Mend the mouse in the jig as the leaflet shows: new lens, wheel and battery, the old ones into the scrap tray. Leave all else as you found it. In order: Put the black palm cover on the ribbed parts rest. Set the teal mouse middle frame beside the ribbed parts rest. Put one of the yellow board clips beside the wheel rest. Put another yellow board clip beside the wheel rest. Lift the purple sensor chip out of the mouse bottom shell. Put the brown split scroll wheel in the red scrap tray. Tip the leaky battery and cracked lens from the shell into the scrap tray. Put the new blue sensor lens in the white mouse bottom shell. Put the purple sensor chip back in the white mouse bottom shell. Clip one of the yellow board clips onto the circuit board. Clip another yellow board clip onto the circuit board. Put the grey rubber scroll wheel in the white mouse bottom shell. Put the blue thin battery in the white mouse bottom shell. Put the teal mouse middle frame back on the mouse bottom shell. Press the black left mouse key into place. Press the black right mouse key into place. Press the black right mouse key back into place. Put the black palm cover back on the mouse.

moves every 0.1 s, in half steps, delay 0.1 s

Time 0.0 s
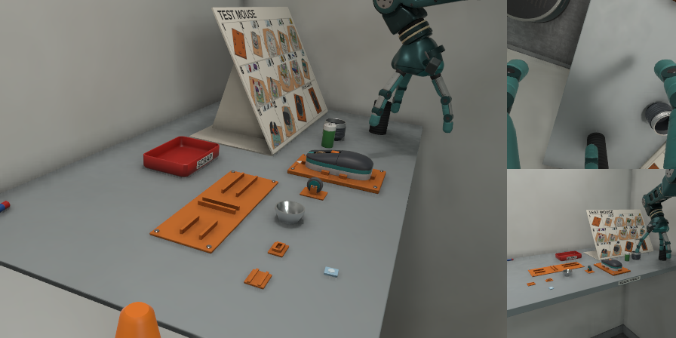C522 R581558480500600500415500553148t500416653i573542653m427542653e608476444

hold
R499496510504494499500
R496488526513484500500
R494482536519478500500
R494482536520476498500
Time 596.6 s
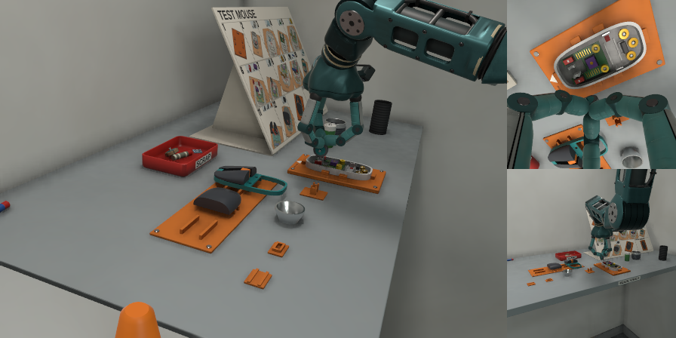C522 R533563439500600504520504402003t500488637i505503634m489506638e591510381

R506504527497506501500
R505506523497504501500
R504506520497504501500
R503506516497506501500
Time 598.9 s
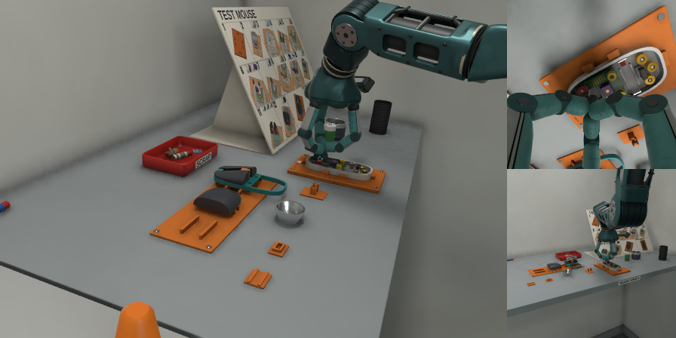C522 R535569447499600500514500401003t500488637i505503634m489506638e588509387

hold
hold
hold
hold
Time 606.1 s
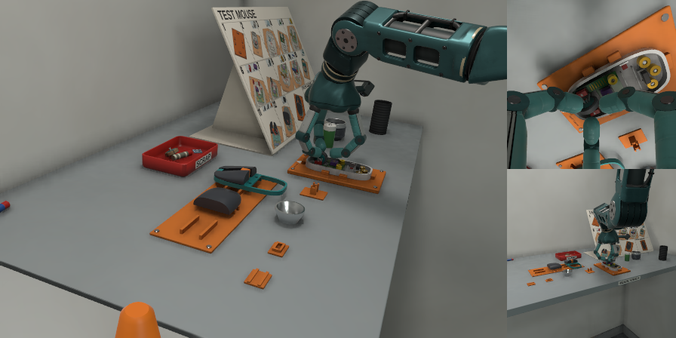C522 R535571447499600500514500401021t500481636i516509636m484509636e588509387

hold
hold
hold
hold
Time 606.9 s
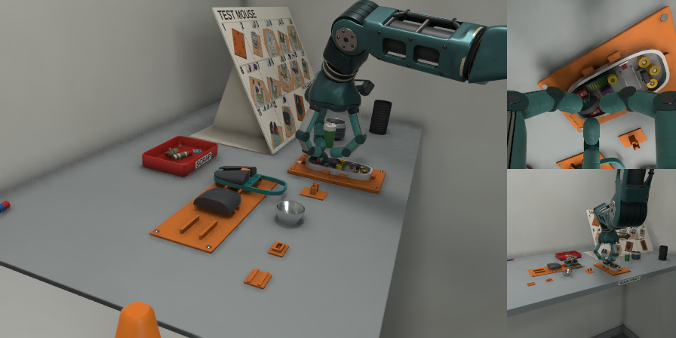C522 R535570447499600500514500401024t500479636i517510636m483510636e588509387

R498482499
R496478494
R493476489
R488476479499498502500
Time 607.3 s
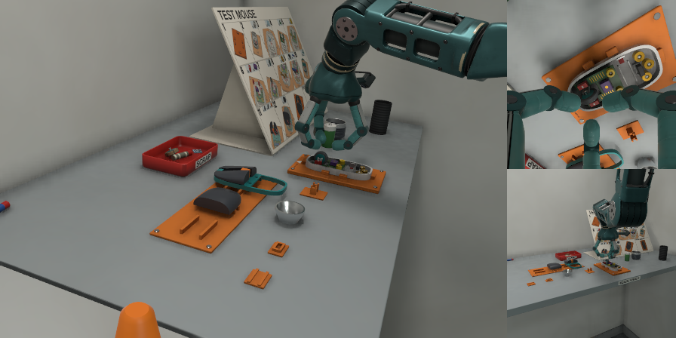C522 R535566446499600500514500401027t500478636i519511636m481511636e588509386

R480476470501496504500
R475480460501494504500
R472482453501494504500
R468482445501494504500
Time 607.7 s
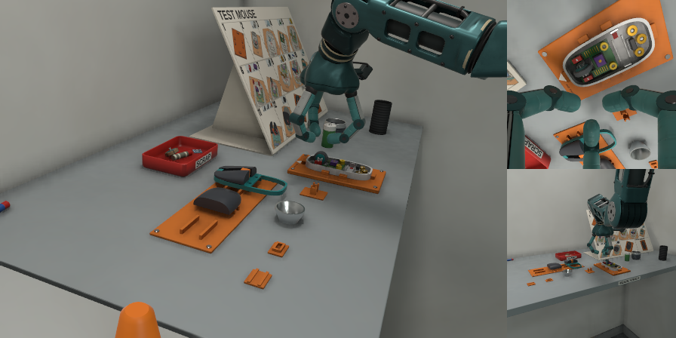C522 R530562439497600500517501401027t500478636i519511636m481511636e589510384

R463484439501494504500
R457486433501494504500
R455486426501494504500
R451486420501494504500
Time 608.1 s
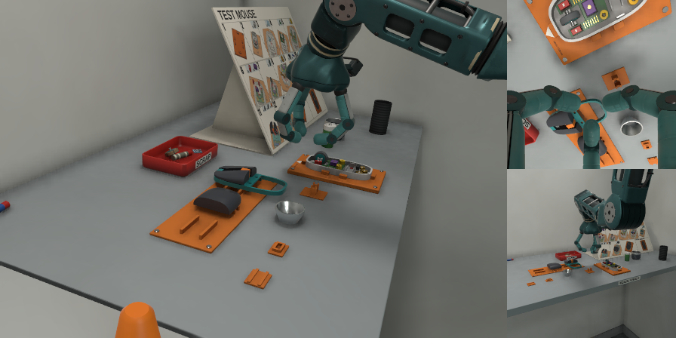C522 R522558425493600502521503402027t500478636i519511636m481511636e589510380

R449488418501494504500
R446490417500494506500
R445492418500496506500
R443492418501494504500
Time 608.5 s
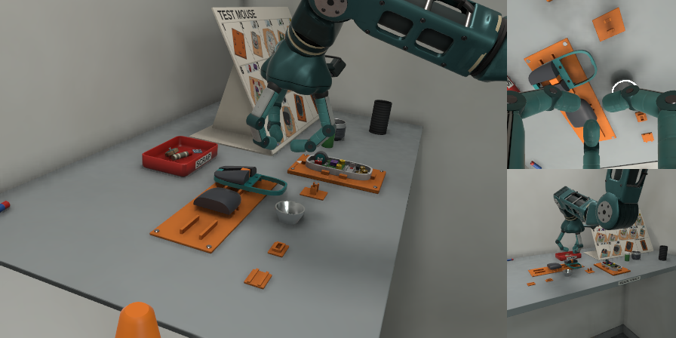C522 R510555407489599502525505403027t500478636i519511636m481511636e586510376

R446494415501494504500
R444494414500494506500
R443496418500494506500
R442498420501494504500
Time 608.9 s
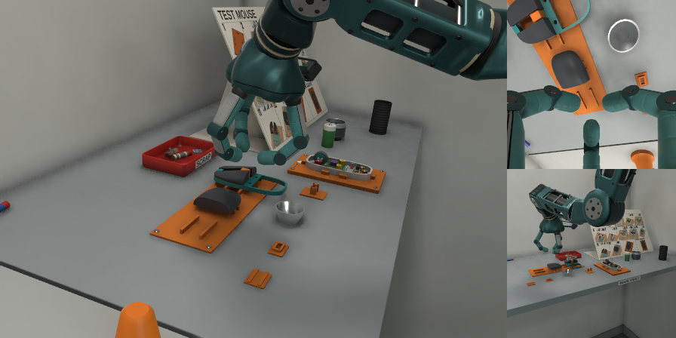C522 R498554389485599503529507405027t500478636i519511636m481511636e578508372

R446500421501494504500
R449500424500494506500
R453500432500494506500
R455500439501494504500
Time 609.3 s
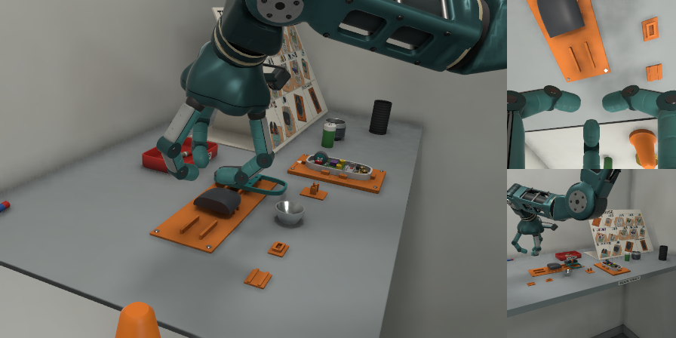C522 R486554372481598503533509406027t500478636i519511636m481511636e569504366

R460502449501494504500
R474502470
hold
hold
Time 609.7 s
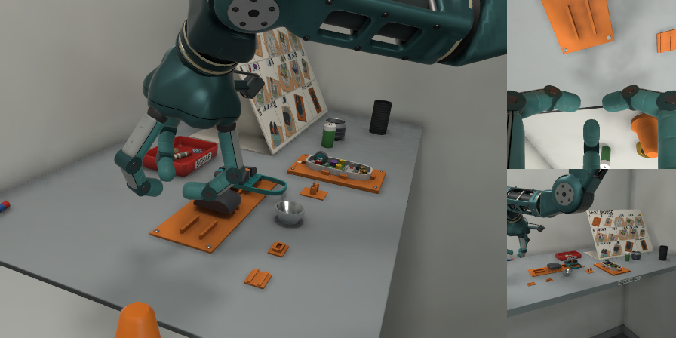C522 R479555363479598503535511407027t500478636i519511636m481511636e562499361

R502498501
hold
hold
B501500499
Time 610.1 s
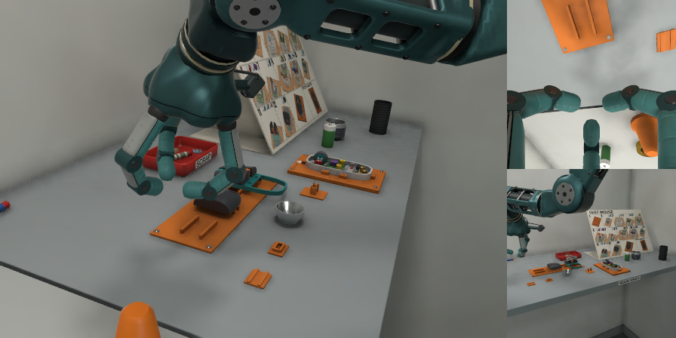C522 R479554363479598503535511407027t500478636i519511636m481511636e562499361

B509500491
B524500476
R496504501 B539499460
B549498449
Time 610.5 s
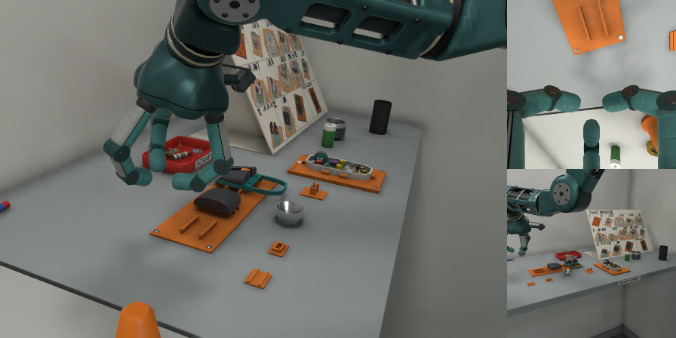C522 R474553368478598504531511406027t500478636i519511636m481511636e557499361

R487508502 B553497446
B550498449
R503498503 B541498459
B528499471
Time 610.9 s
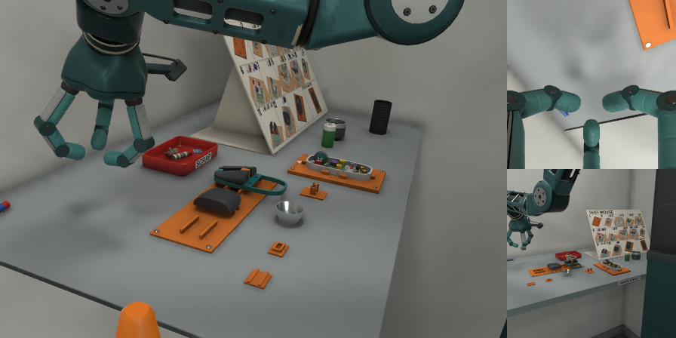C522 R450555387481598507516511402027t500478636i519511636m481511636e534499367

R511492499 B512500488
R508494496
hold
R503498497
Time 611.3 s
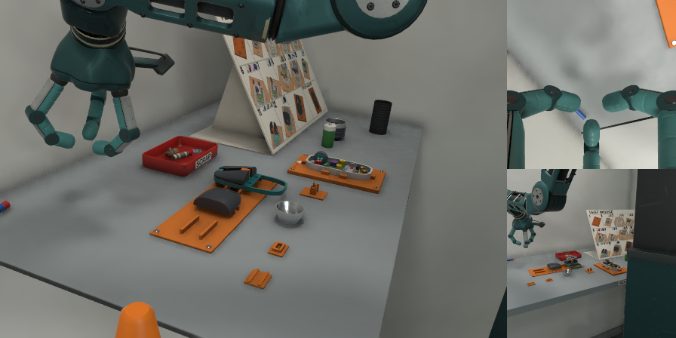C522 R447554392480598508512510401027t500478636i519511636m481511636e526499370

hold
hold
hold
hold
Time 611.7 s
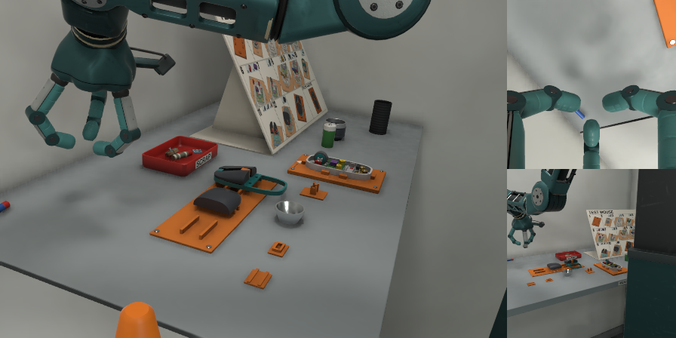C522 R447555391480598508513511401027t500478636i519511636m481511636e527499369

hold
hold
hold
hold
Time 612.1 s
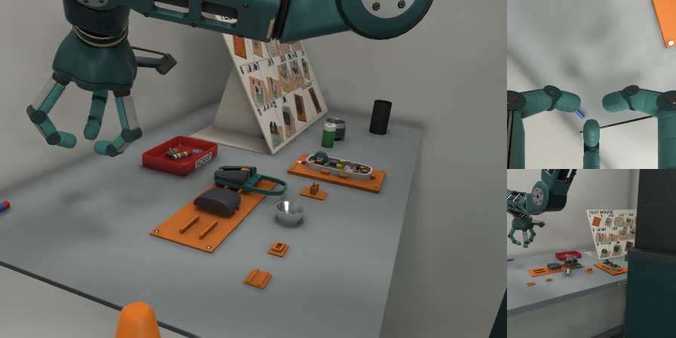C522 R447554391480598508513511401027t500478636i519511636m481511636e527499369

hold
R500498500e500512500
Re500518500
Re500522500
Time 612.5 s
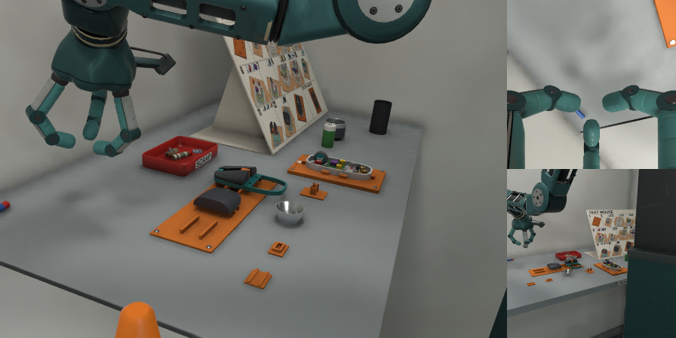C522 R447555391480598508513511401027t500478636i519511636m481511636e527500369

Re498522499
Re498524499
Re498526499
R500498500e496530501
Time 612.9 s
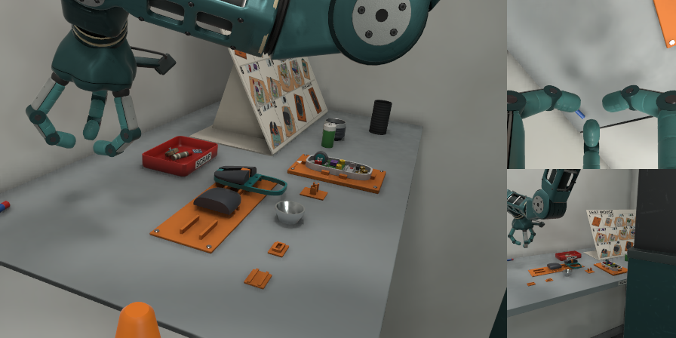C522 R447554391480598508513511401027t500478636i519511636m481511636e527505369

Re496532501
Re494534500
Re492536499
Re492536499
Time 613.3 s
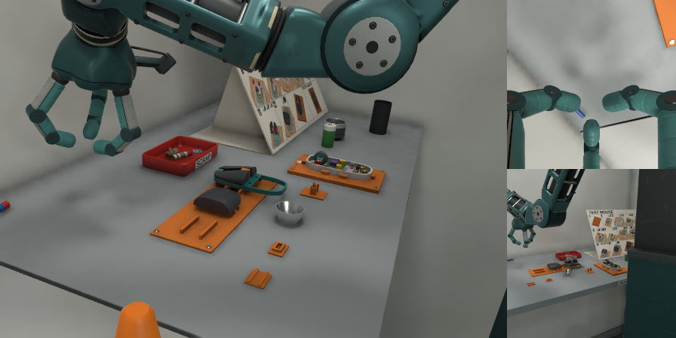C522 R447554391480598508513511401027t500478636i519511636m481511636e526512369

Re489534501
Re489534501
Re487534500
Re487534500
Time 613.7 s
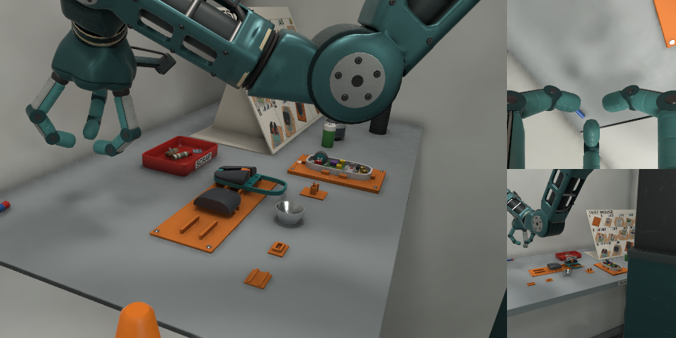C522 R447554391480598508513511401027t500478636i519511636m481511636e524520369

Re487532500
Re485530499
Re485530499
Re485530499
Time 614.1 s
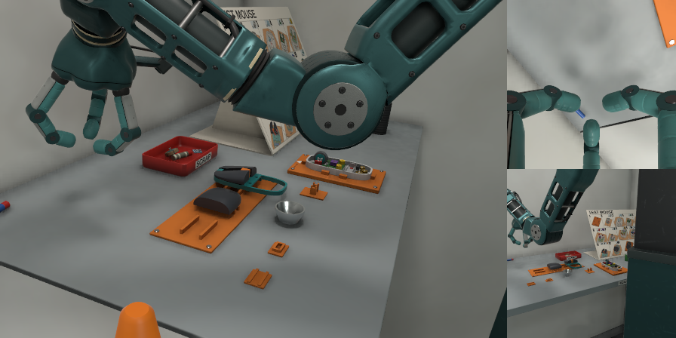C522 R447554391480598508513511401027t500478636i519511636m481511636e521527369

R500500500e483528501
Re483528501
Re483528501
Re483526501
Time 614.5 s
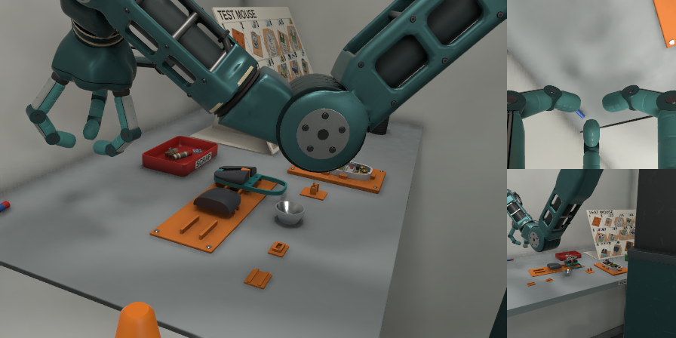C522 R447554391480598508513511401027t500478636i519511636m481511636e518534369

Re485522499
Re487516500
R500502500e489514501
hold
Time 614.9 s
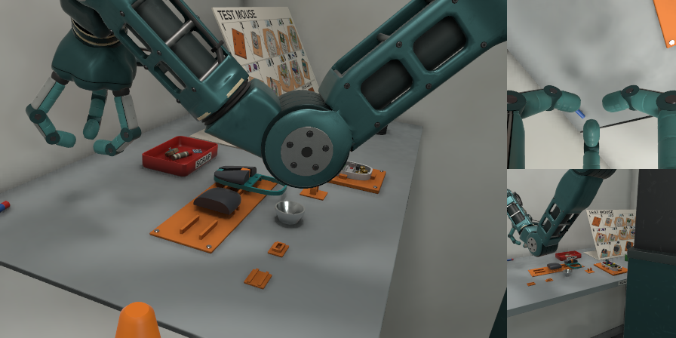C522 R447554391480598508513511401027t500478636i519511636m481511636e514539369

Re494508500
hold
Re496508501
hold
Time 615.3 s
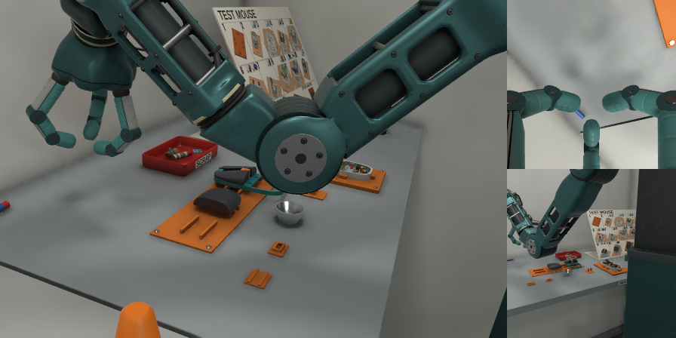C522 R447554391480598508513511401027t500478636i519511636m481511636e513540369

hold
hold
hold
R478504491
R455504483
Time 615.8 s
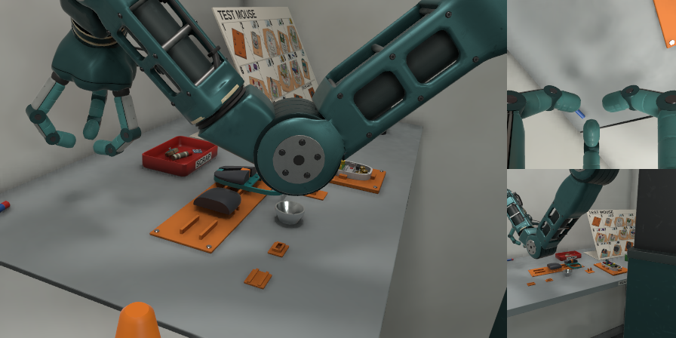C522 R447554391480598508513511401027t500478636i519511636m481511636e512541369

R449506483
R452510486
R458512488
R462514487
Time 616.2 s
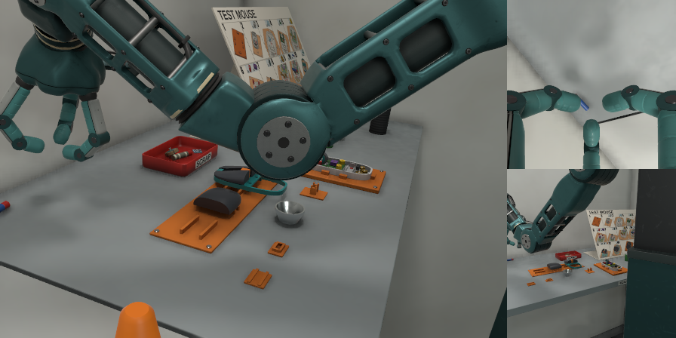C522 R437556388481598508513511401027t500478636i519511636m481511636e507535368

R464516488
R466518489
R470520490
R473524491
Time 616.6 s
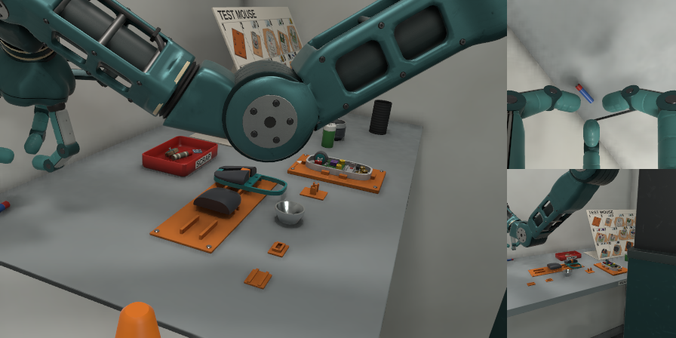C522 R429559385481598508513511401027t500478636i519511636m481511636e503530366

R475524494
R476526496
R480526497
R484526499
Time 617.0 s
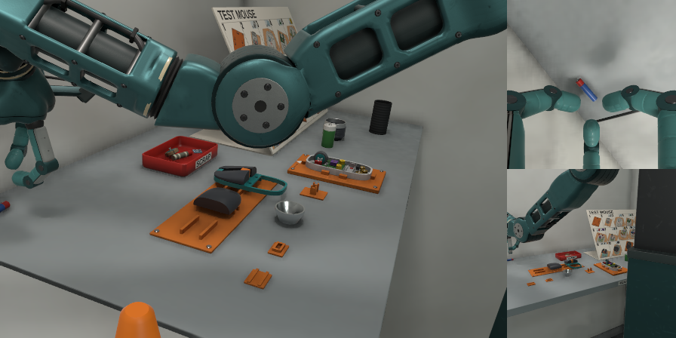C522 R423565384480598508513511401027t500478636i519511636m481511636e501527365

R485524501
R487524502
hold
hold
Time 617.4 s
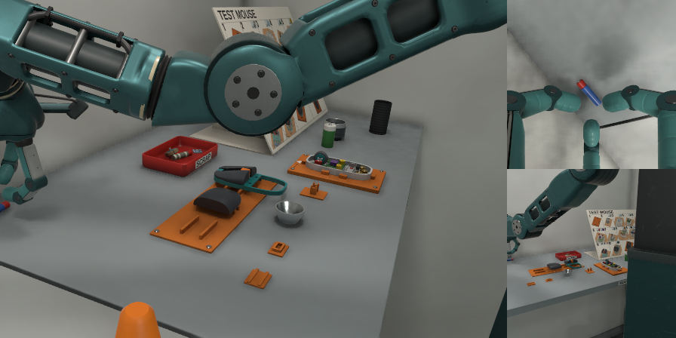C522 R420570384480598508513511401027t500478636i519511636m481511636e499524365

R500500500
hold
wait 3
R495504503500496500500
R490508505503492499500
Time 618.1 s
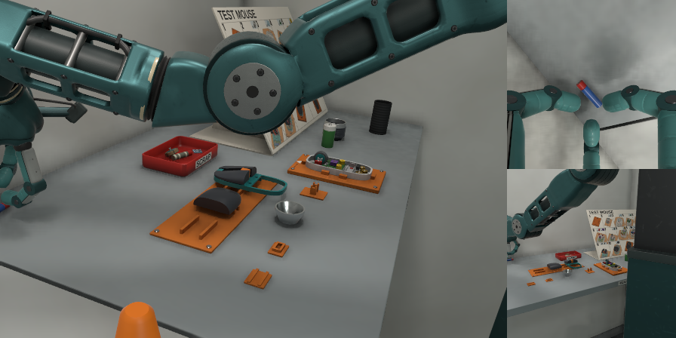C522 R420571384480598508513511401027t500478636i519511636m481511636e499524365

R489510507503492499500
R492512506500494500500
R496514505500496500500
R499514502
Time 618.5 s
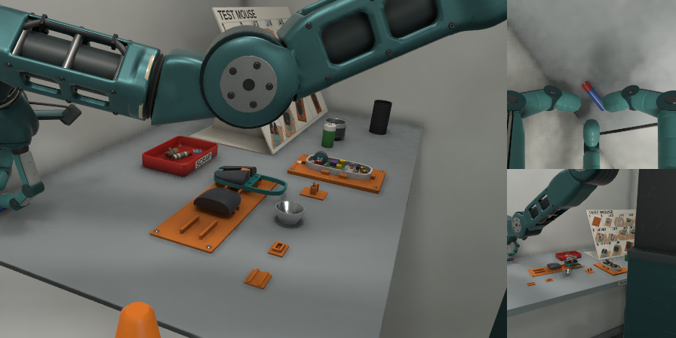C522 R418573385480598508518511402027t500478636i519511636m481511636e498522366

R500512500
R500508500
R500504500
hold
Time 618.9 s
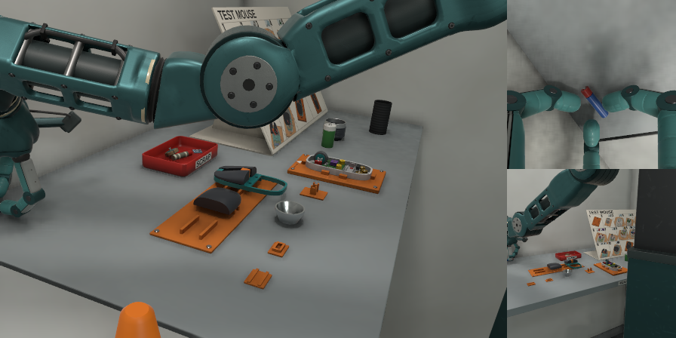C522 R417576385480598508519512402027t500478636i519511636m481511636e498522366

hold
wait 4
R500502500
R500504500
R500504500
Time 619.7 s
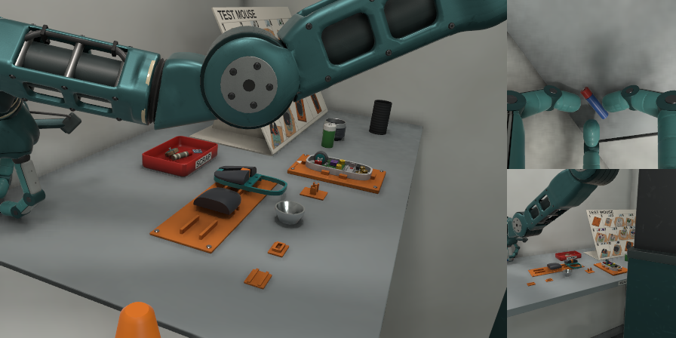C522 R417576385480598508519512402027t500478636i519511636m481511636e498523366

R500504500
R500504500
R500504500
hold
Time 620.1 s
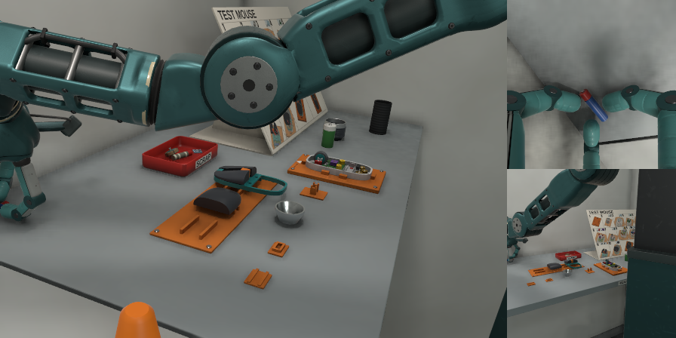C522 R417577385480598508519512402027t500478636i519511636m481511636e498523366

hold
R501500498
hold
hold
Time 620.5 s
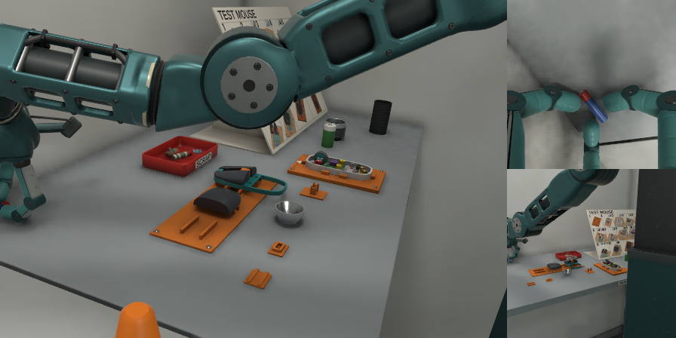C522 R417577385480598508519512402027t500478636i519511636m481511636e498523366

hold
hold
R499502502
R499504502
hold
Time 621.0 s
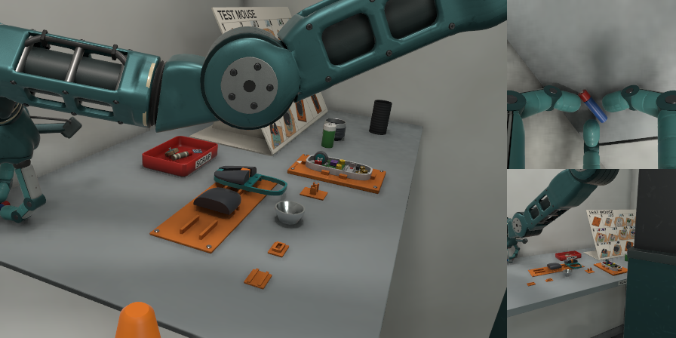C522 R417578385480598508519512402027t500478636i519511636m481511636e498523366

hold
hold
Rt500506500i496498500m504498500
hold
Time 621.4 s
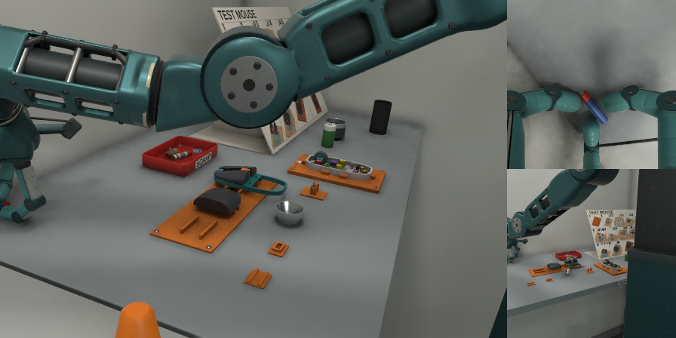C522 R417578385480598508519512402027t500478636i519511636m481511636e498523366

Rt500505500i496498500m504498500
Rt500504500i496498500m504498500
Rt500504500i496498500m504498500
Ri496498500m504498500
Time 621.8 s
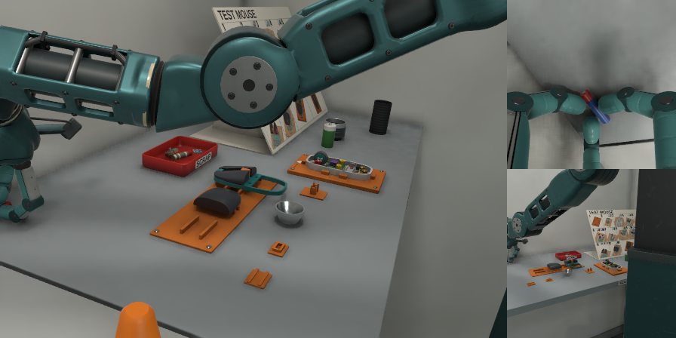C522 R417578385480598508519512402017t500484636i515508636m485509636e498523366

Rt500499500i499500500m504498500
Rm505497500
Rm505497499
Rt500502499i498499499m502499498
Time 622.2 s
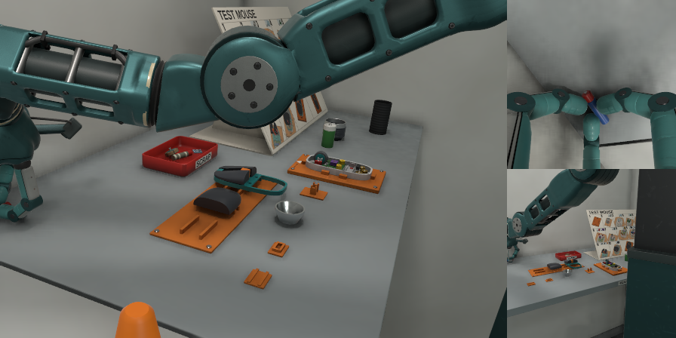C522 R417578385480598508519512402013t500485637i514508637m488507638e498523366

Rt500504498i495497497m504498496
Rm503498496
Rt500502499i496498498m502499498
Rm502499498
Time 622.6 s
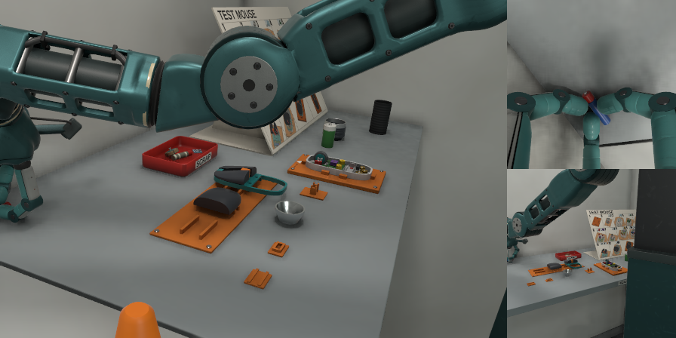C522 R417578385480598508519512402011t500486636i514508637m490506637e498523366

hold
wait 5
R503498499
R503494499
R503490499
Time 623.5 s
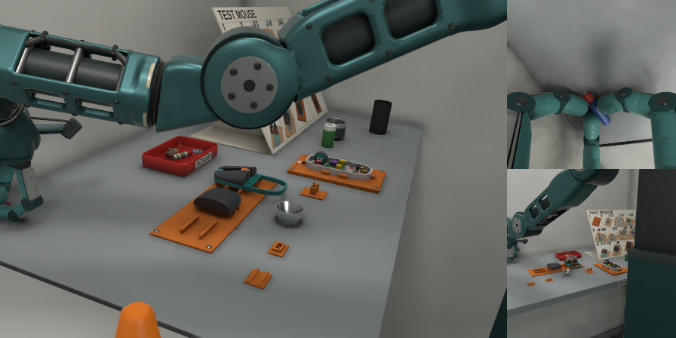C522 R418578385480598508519512402011t500487636i514508637m490506636e498523366

R504486499
R506484500
R508484501
R506490500
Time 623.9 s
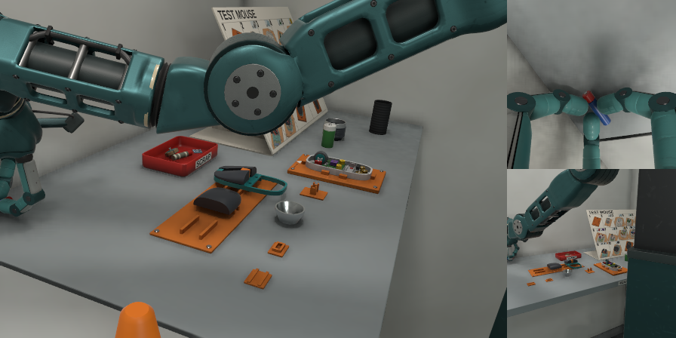C522 R418575385480598508519512402011t500487636i514508637m490506636e499524366

hold
hold
R510488501
R522476505
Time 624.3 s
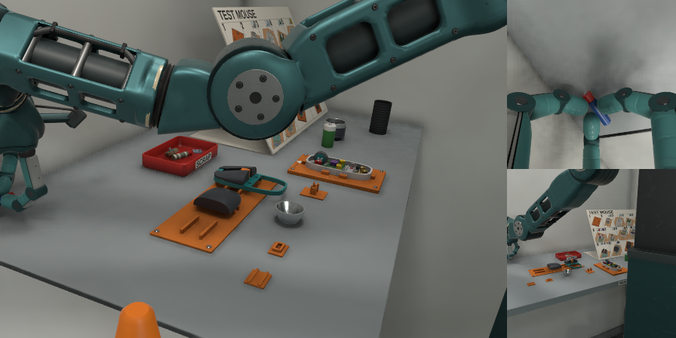C522 R419574385480598508519512402011t500487636i514508637m490506636e500525366

R527474507
R528474509499502497500
R528476511
R529476514
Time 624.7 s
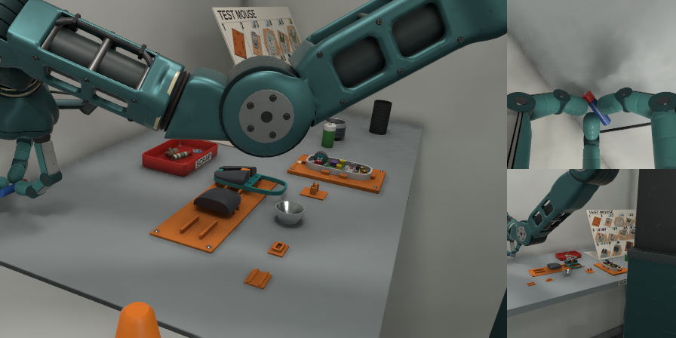C522 R425568386481598508518511402011t500487636i514508637m490506636e503530367

R533476515501502498500
R535478516499504497500
R535480516i495498497m502500499
R535482516
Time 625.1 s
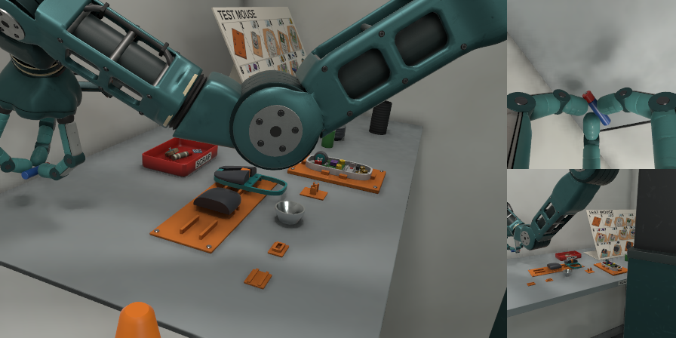C522 R432563390482598507517511402011t500487636i514508637m490506636e506534369

R537484516
R536486518499502497500
R534488520
R534490520499502497500
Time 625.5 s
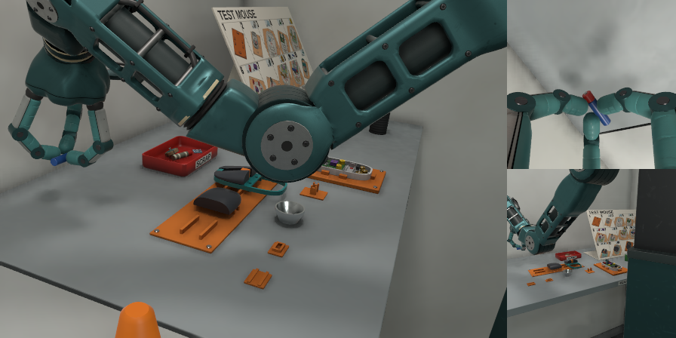C522 R440560393482598507516510402011t500487636i514508637m489506636e510538371

R532492517
R529494514
R518498508
hold
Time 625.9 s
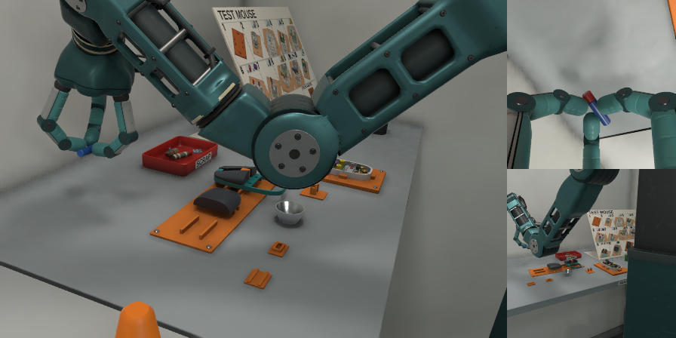C522 R447558397483598506515509402011t500487636i514508637m489506637e513541373

hold
hold
hold
hold
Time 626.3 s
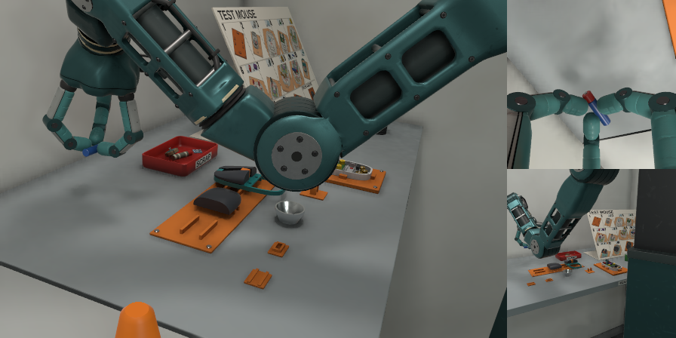C522 R447558397483598506515509402011t500487636i514508637m489506637e513541373

R500500500e503496499
Re506492500
Re509490499
Re509490499
Re509488499
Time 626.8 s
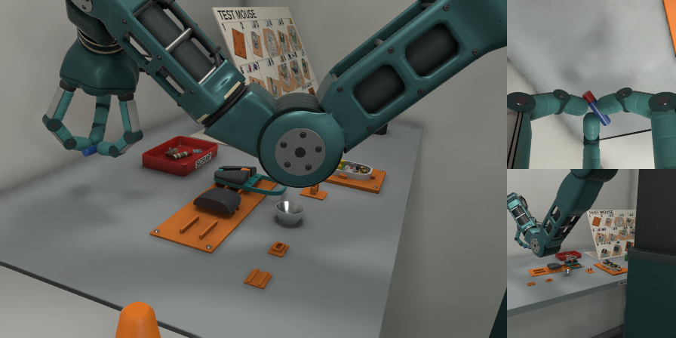C522 R447558397483598507515509402011t500487636i514508637m489506637e514540373

R500502500e511484499
Re513482498
Re513480498
Re515476499
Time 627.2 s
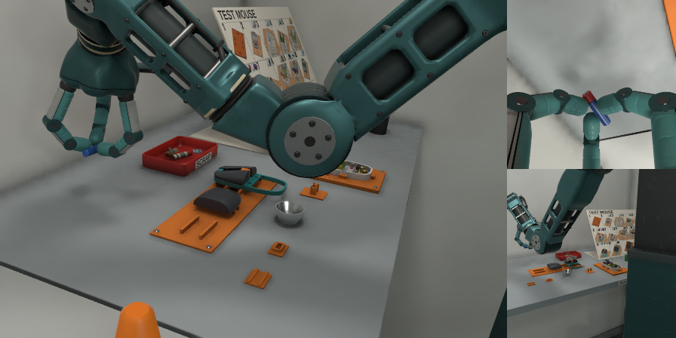C522 R447558397484598507515509402011t500487636i514508637m489506637e516536373

Re515474499
Re515472499
Re515470499
Re515468499
